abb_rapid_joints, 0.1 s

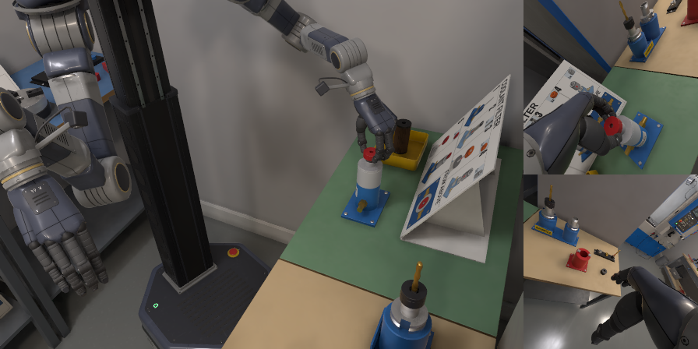R joints 25 37 17 109 15 -115 -31, 443 -392 330, 0 0 -100, 100 0 0, 96, tips 15 -12 123, 21 106 124, 4 106 125, -13 107 122, -28 104 102. L joints 84 47 -95 106 39 -62 14, 466 287 175, -1 1 -100, -99 13 1, 29, tips 17 -25 124, 23 -69 125, 5 -69 125, -10 -40 62, -21 -40 56. Torso joints 716. Base. Camera 992 -455 838, -62 47 -63, 65 76 -7
T_ROB_R: MoveAbsJ [25.3,37.0,16.5,108.8,15.0,-115.0,-31.1], vmax, fine, tool0;
T_ROB_R: g_MoveTo 96.0;
T_ROB_R: Set_thumb [15.0,-11.9,123.1];
T_ROB_R: Set_index [21.1,105.6,124.2];
T_ROB_R: Set_middle [4.0,106.2,125.3];
T_ROB_R: Set_ring [-12.5,106.7,121.6];
T_ROB_R: Set_little [-28.2,104.4,102.2];
T_ROB_L: MoveAbsJ [84.3,47.1,-94.7,105.6,38.5,-61.5,14.4], vmax, fine, tool0;
T_ROB_L: g_MoveTo 28.7;
T_ROB_L: Set_thumb [16.7,-25.3,124.1];
T_ROB_L: Set_index [23.5,-68.8,125.2];
T_ROB_L: Set_middle [5.2,-69.2,125.2];
T_ROB_L: Set_ring [-9.7,-40.2,61.5];
T_ROB_L: Set_little [-20.9,-40.1,55.6];
Set_torso [715.8];
Set_base [0.0,0.0,0.0];

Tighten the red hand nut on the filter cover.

T_ROB_R: MoveAbsJ [25.3,37.0,16.5,108.9,15.0,-115.1,-31.1], vmax, fine, tool0;
T_ROB_L: MoveAbsJ [82.8,55.6,-94.8,98.2,65.6,-55.2,-16.9], vmax, fine, tool0;
T_ROB_L: g_MoveTo 14.0;
T_ROB_L: Set_thumb [18.7,-60.1,109.4];
T_ROB_L: Set_index [21.0,-48.7,119.1];
T_ROB_L: Set_middle [5.2,-49.7,117.3];
T_ROB_L: Set_ring [-9.7,-40.2,58.6];
T_ROB_L: Set_little [-20.9,-39.7,54.2];
Set_base [0.0,-0.1,0.0];
